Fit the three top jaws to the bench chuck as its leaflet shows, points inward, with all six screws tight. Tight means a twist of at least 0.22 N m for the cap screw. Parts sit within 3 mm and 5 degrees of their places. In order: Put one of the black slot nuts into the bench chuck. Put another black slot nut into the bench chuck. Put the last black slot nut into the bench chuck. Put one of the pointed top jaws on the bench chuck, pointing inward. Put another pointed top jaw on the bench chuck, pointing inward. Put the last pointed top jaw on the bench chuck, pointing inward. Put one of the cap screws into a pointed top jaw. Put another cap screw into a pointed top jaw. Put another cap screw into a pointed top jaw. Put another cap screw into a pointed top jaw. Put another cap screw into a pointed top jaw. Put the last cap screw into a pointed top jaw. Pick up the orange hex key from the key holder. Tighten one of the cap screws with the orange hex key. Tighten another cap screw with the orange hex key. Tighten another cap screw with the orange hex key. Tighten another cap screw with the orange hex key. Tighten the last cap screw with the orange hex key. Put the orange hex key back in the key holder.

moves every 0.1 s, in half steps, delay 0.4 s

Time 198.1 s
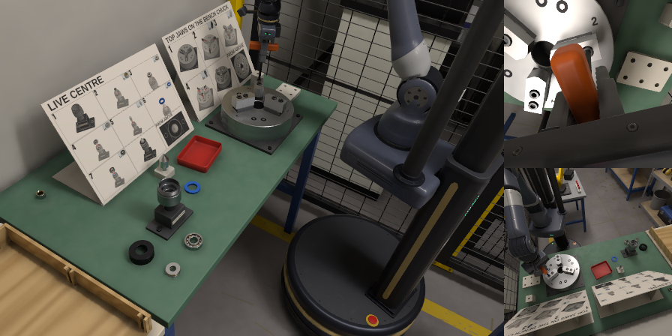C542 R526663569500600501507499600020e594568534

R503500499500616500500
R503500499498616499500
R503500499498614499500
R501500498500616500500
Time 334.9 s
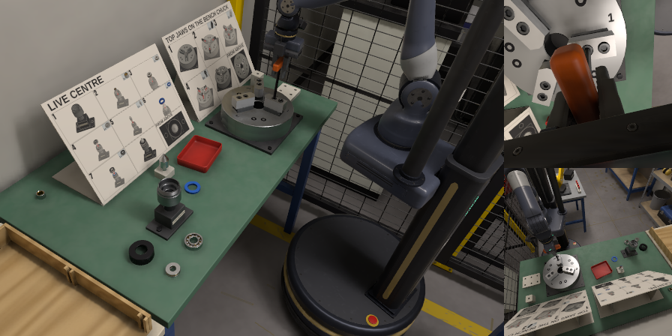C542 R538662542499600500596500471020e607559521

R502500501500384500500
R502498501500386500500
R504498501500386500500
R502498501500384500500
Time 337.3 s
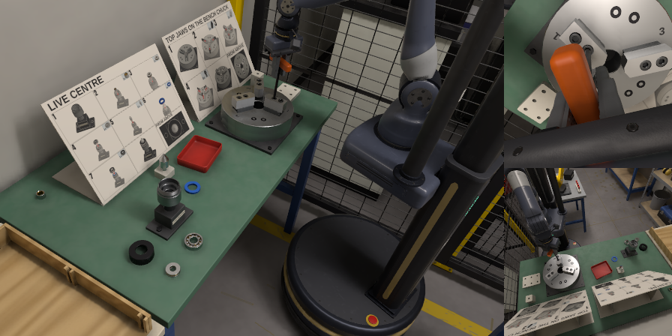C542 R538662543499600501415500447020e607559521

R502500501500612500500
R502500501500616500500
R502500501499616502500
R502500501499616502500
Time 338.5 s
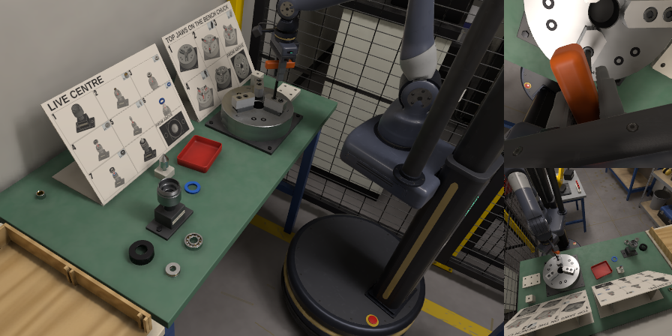C542 R539664543500600500484500599020e606559521

R500500500500614500500
R500500500500618500500
R500500500499618502500
R502498501499616502500
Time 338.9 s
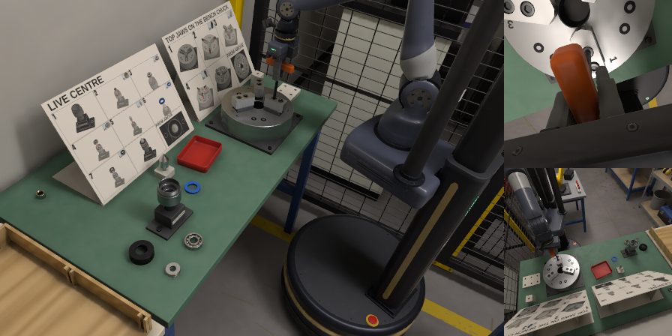C542 R539664543500600500567500574020e605559521

R500498500500614500500
R500498500500614500500
R500500500499616502500
R501500503499616502500
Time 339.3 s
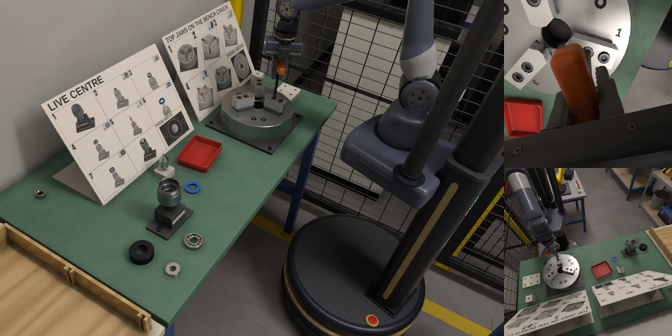C542 R538664543500600500600500495020e605559521

R501500503500614500500
R502498501500608500500
R502498501499568502500
R502498501499524502500
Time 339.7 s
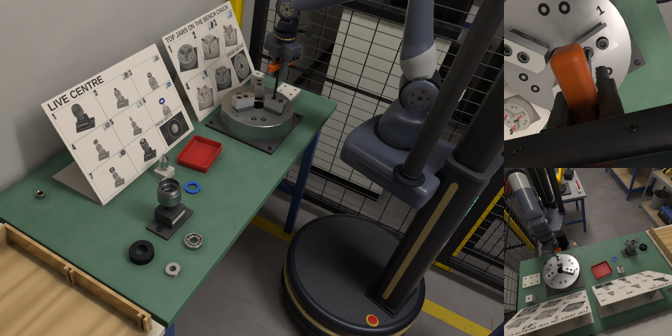C542 R538664543499600500560500420020e605559521

hold
hold
R502490501500484500500
R503484499500464500500
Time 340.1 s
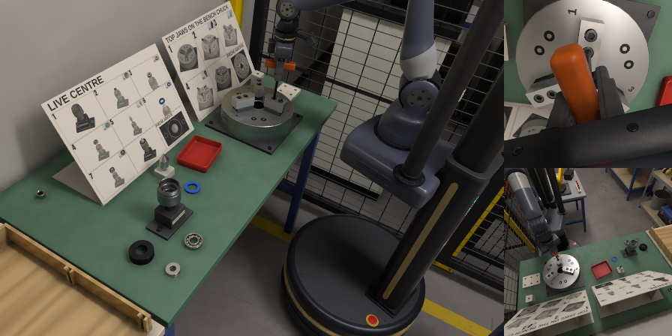C542 R538664543499600500492500400020e606559521

R503488499502432501500
R503496499502402501500
R503498499500388500500
R502498501500384500500
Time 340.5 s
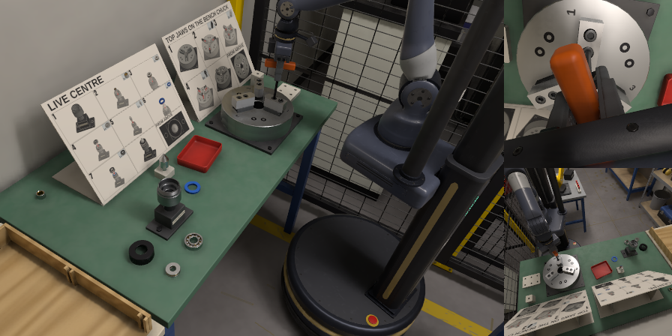C542 R538664543499600500495500400020e606559521

R502498501500386500500
R502500501500386500500
R503500499500386500500
R504498499500386500500
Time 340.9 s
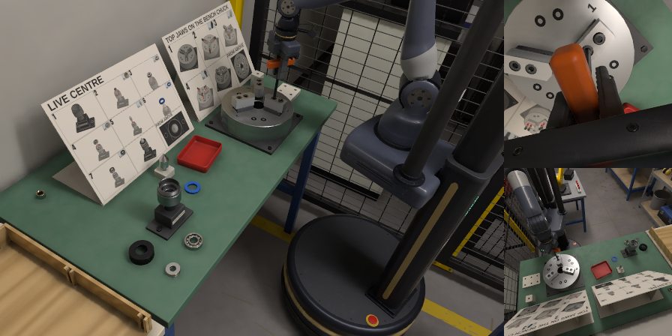C542 R538662542499600500558501419020e607559521

R504498501500386500500
R504498501500386500500
R504498501500388500500
R504498501500386500500
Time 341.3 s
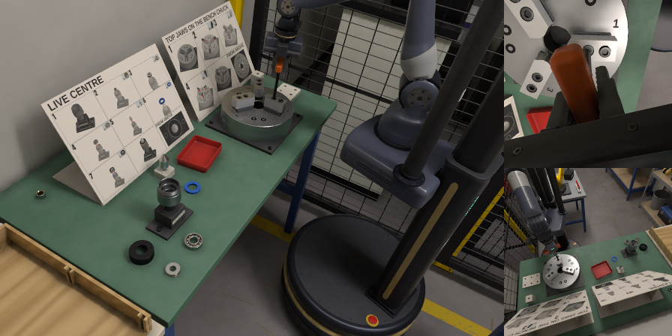C542 R538662542499600500600501492020e607559521

R501498503502386501500
R501498503502386501500
R502498501500384500500
R502498501500386500500
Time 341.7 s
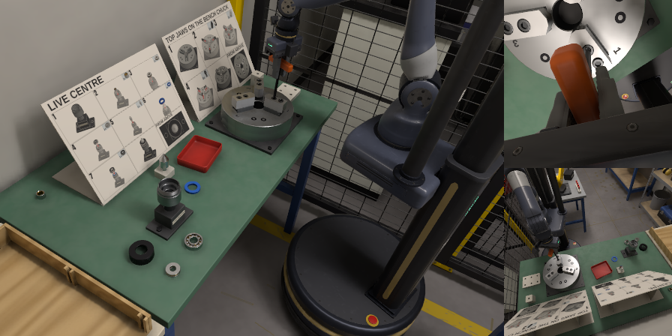C542 R539662542499600500570501571020e607559521

R502500501500388500500
R502498501502386501500
R501498503502384501500
R501498503500386500500
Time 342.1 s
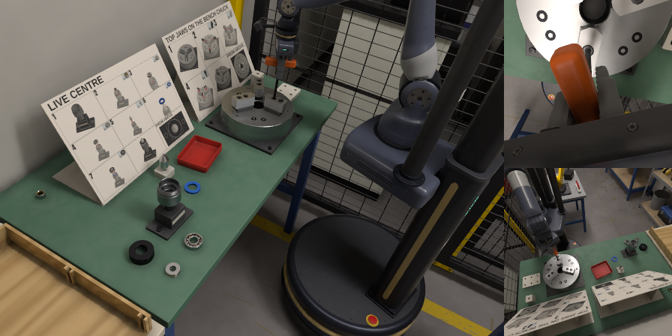C542 R539662543499600500490500599020e607559521

R502498501500386500500
R500498500500386500500
R500498500500386500500
R502500501500396500500
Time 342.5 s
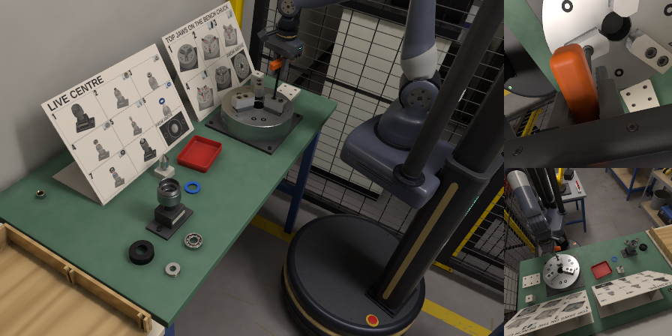C542 R539662543499600501417499556020e607559521

R502498501500434500500
R502498501
R502498501499496502500
hold
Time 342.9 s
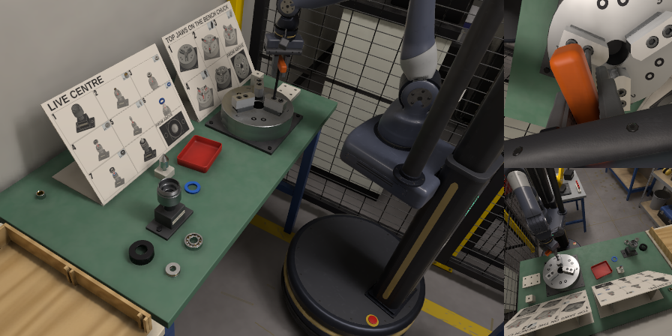C542 R538662543500600500404500473020e606559521

hold
R502500501502504501500
R502502501502506501500
R502506501500508500500
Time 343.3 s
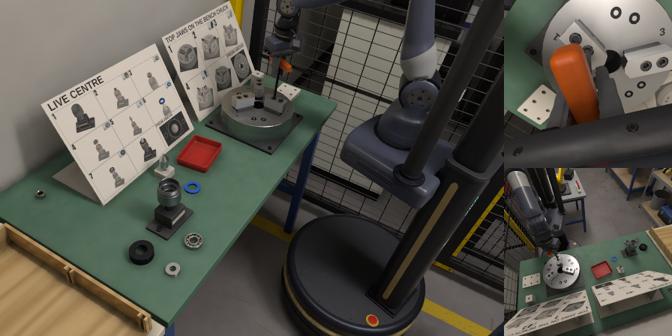C542 R538662543499600500416499446020e606559521

R502510501500518500500
R502506501500554500500
R502502501500590500500
R502500501500606500500
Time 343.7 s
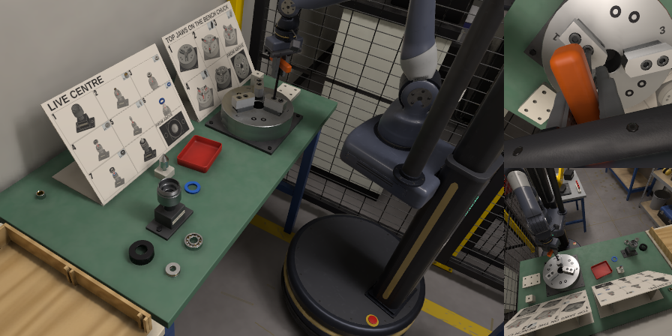C542 R538663543499600501415499448020e607559521

R502500501500610500500
R503500499500612500500
R503500499499610502500
R503500499499610502500
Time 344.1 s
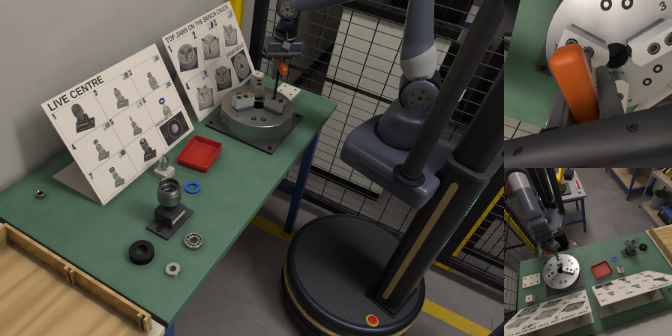C542 R538664543499600501401500486020e605559521

R502500501498612499500
R502500501498612499500
R503500499499612502500
R503500499499612502500
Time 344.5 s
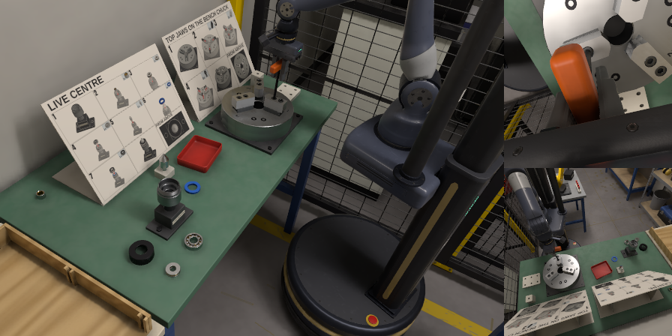C542 R539664543500600501423499564020e606559521

R501500498500612500500
R500500500498612499500
R500500500499610502500
R500500500499612502500
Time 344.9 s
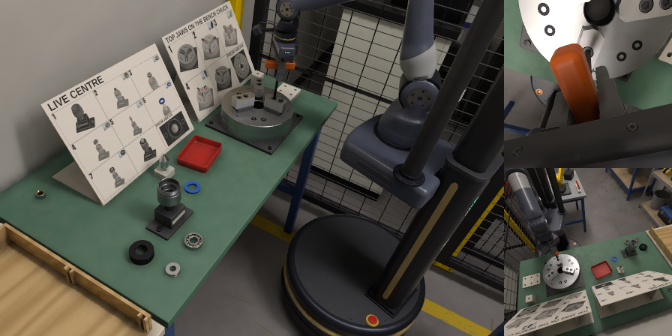C542 R539664543500600500497500600020e606559521

R500500500499612502500
R500500500500612500500
R500500500500610500500
R502500501499610502500
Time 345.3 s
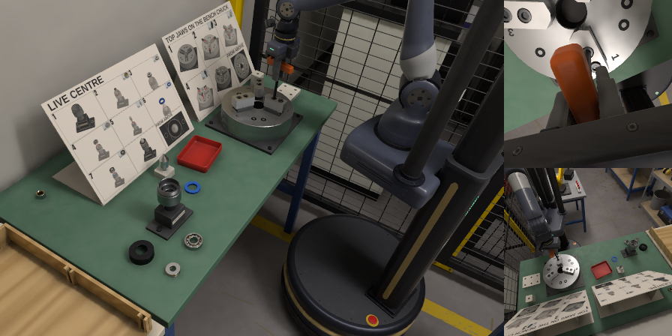C542 R539664543500600500573500568020e605559521

R502500501499612502500
R500500500499612502500
R500498500500608500500
R502498501500594500500
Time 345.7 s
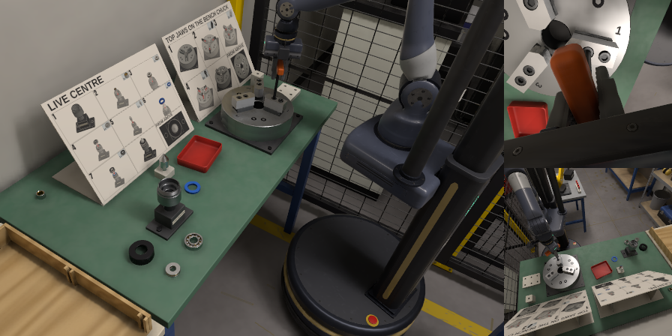C542 R538664542500600500599500490020e605559521

R502498501499572502500
R502498501499542502500
R502498501500518500500
hold
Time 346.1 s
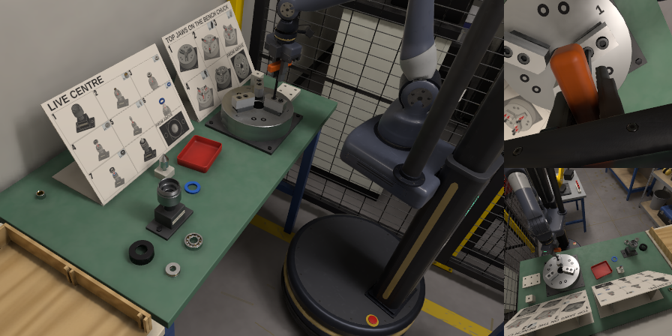C542 R538664543499600500559501419020e605559521

hold
R502486501500488500500
R502474501500468500500
R503472499499432502500
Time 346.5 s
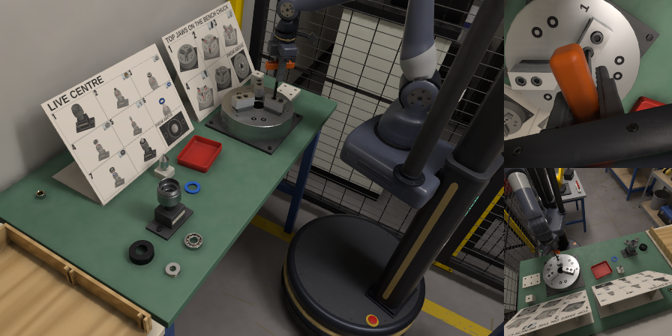C542 R538664543499600500529501404020e605559521

R504486499500400500500
R504496499500386500500
R505498497500384500500
R508498496500386500500
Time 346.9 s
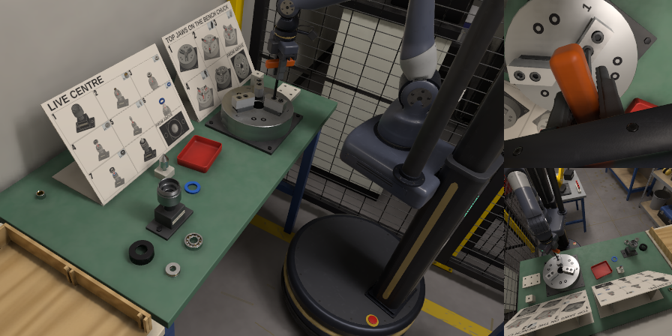C542 R538662543499600500540501408020e607559521

R509498497500384500500
R509498499500384500500
R509498499500384500500
R509500497500386500500
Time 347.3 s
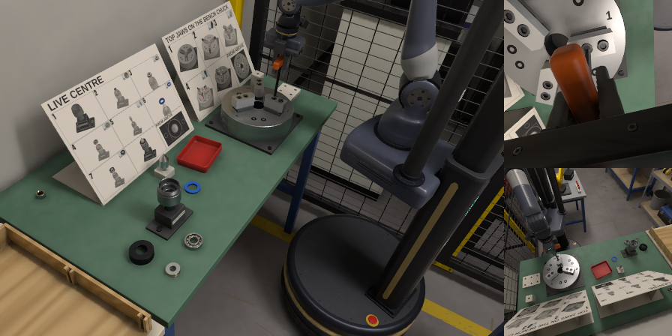C542 R539660542499600500594501466020e608558521

R512500495500384500500
R511498497500384500500
R509498499500386500500
R509498499500386500500
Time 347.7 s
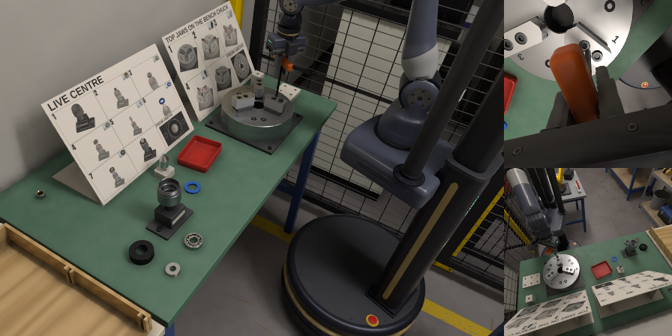C542 R540660542500600500586501551020e609558520

R509498497500384500500
R508498496500386500500
R507498498500384500500
R506498500500384500500
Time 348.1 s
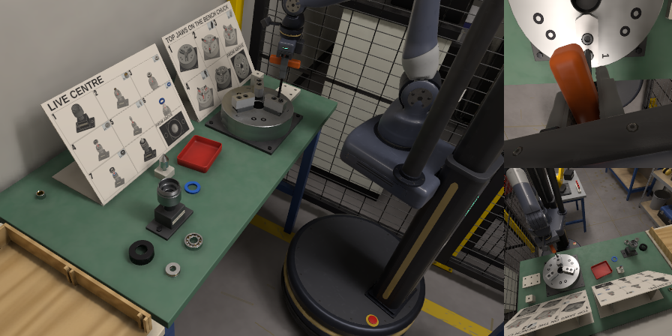C542 R542660541500600500516500599020e610558520

R504500499499384502500
R503500499499386502500
R503498499502386501500
R502500501502386501500
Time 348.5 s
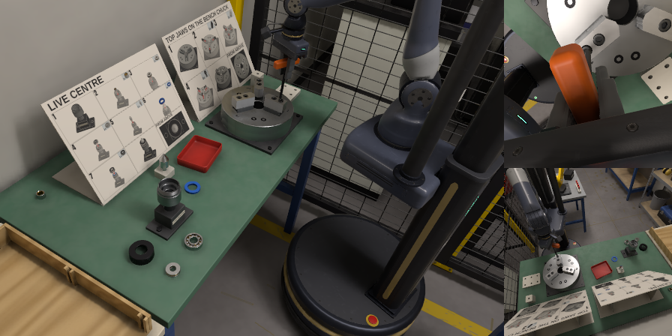C542 R543660540500600500434500575020e611557519

R502502501500394500500
R502502501500434500500
R502500501500476500500
R502498501
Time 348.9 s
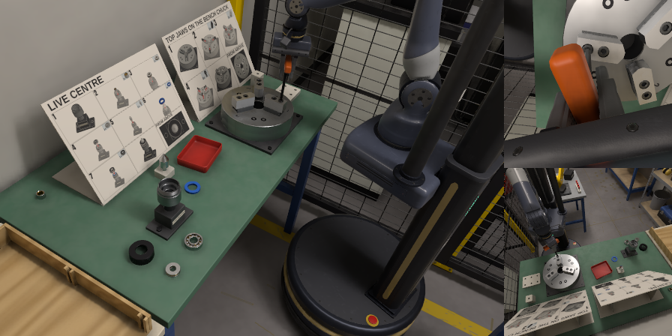C542 R544660540499600501400499496020e612557519

hold
hold
R502500501500504500500
R502504501500506500500
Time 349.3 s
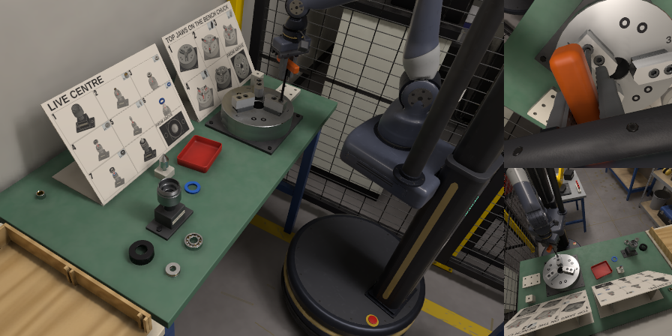C542 R544661540499600501415500447020e612557519

R502508501500508500500
R502508501500518500500
R502506501500554500500
R504502501500594500500
R504500501500612500500
